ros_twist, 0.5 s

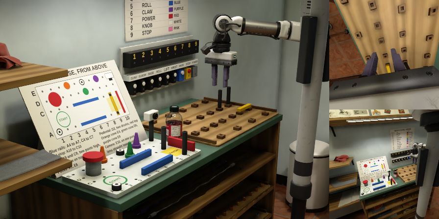R 681 49 160, -1 1 -100, 90 43 0, 34. Base. Camera -830 1109 568, 85 -46 -27, -48 -88 1

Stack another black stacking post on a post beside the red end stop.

twist: {linear: {x: 0.188, y: -0.138, z: -0.008}, angular: {x: 0.00, y: 0.00, z: 0.00}}
gripper: {position: 0.034}
cmd_vel: {linear: {x: 0.000, y: 0.000}, angular: {z: 0.000}}
